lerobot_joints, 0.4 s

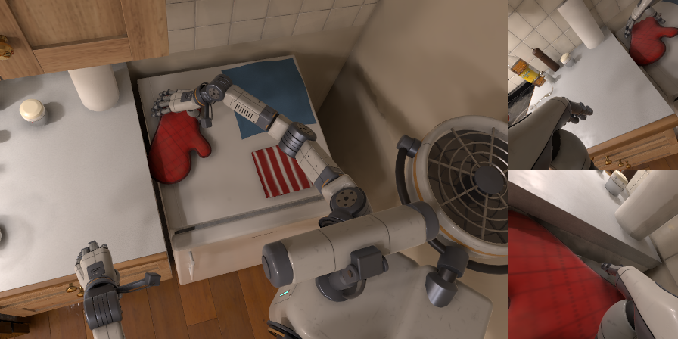R joints 52 36 -33 51 64 -60 -28, 597 -309 12, -1 -1 -100, 93 38 -1, 96, tips 14 -22 119, 25 134 107, 4 140 114, -16 136 106, -38 123 85. L joints 88 65 -78 107 87 -64 8, 472 191 181, 0 0 -100, -82 57 0, 96, tips 15 12 123, 21 -106 124, 4 -106 125, -13 -107 122, -28 -104 102. Torso joints 581. Camera 228 232 1252, 7 -38 -92, -86 -48 14
{"right_j1.pos": 52.2, "right_j2.pos": 36.5, "right_j3.pos": -32.9, "right_j4.pos": 50.9, "right_j5.pos": 63.6, "right_j6.pos": -59.8, "right_j7.pos": -28.2, "right_grip.pos": 100, "right_thumb_x.pos": 13.6, "right_thumb_y.pos": -22.1, "right_thumb_z.pos": 118.8, "right_index_x.pos": 25.0, "right_index_y.pos": 134.2, "right_index_z.pos": 107.2, "right_middle_x.pos": 3.7, "right_middle_y.pos": 139.7, "right_middle_z.pos": 113.6, "right_ring_x.pos": -16.3, "right_ring_y.pos": 136.2, "right_ring_z.pos": 106.1, "right_little_x.pos": -38.4, "right_little_y.pos": 123.2, "right_little_z.pos": 84.9, "left_j1.pos": 88.0, "left_j2.pos": 64.7, "left_j3.pos": -78.0, "left_j4.pos": 107.1, "left_j5.pos": 87.1, "left_j6.pos": -63.6, "left_j7.pos": 8.3, "left_grip.pos": 100, "left_thumb_x.pos": 15.0, "left_thumb_y.pos": 12.0, "left_thumb_z.pos": 123.1, "left_index_x.pos": 21.1, "left_index_y.pos": -105.7, "left_index_z.pos": 124.2, "left_middle_x.pos": 4.0, "left_middle_y.pos": -106.2, "left_middle_z.pos": 125.3, "left_ring_x.pos": -12.5, "left_ring_y.pos": -106.9, "left_ring_z.pos": 121.5, "left_little_x.pos": -28.1, "left_little_y.pos": -104.4, "left_little_z.pos": 102.2, "t1.pos": 580.9}

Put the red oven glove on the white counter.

{"right_j1.pos": 51.8, "right_j2.pos": 35.7, "right_j3.pos": -32.8, "right_j4.pos": 49.1, "right_j5.pos": 63.7, "right_j6.pos": -58.5, "right_j7.pos": -29.6, "right_grip.pos": 100, "right_thumb_x.pos": 11.6, "right_thumb_y.pos": -22.3, "right_thumb_z.pos": 118.7, "right_index_x.pos": 25.0, "right_index_y.pos": 135.5, "right_index_z.pos": 105.8, "right_middle_x.pos": 3.8, "right_middle_y.pos": 139.8, "right_middle_z.pos": 113.5, "right_ring_x.pos": -16.4, "right_ring_y.pos": 136.3, "right_ring_z.pos": 106.0, "right_little_x.pos": -38.1, "right_little_y.pos": 124.0, "right_little_z.pos": 84.0, "left_j1.pos": 88.0, "left_j2.pos": 64.6, "left_j3.pos": -78.0, "left_j4.pos": 107.0, "left_j5.pos": 87.1, "left_j6.pos": -63.6, "left_j7.pos": 8.3, "left_grip.pos": 100, "left_thumb_x.pos": 15.0, "left_thumb_y.pos": 12.0, "left_thumb_z.pos": 123.1, "left_index_x.pos": 21.1, "left_index_y.pos": -105.6, "left_index_z.pos": 124.2, "left_middle_x.pos": 4.0, "left_middle_y.pos": -106.2, "left_middle_z.pos": 125.3, "left_ring_x.pos": -12.6, "left_ring_y.pos": -106.9, "left_ring_z.pos": 121.5, "left_little_x.pos": -28.2, "left_little_y.pos": -104.4, "left_little_z.pos": 102.2, "t1.pos": 580.9}
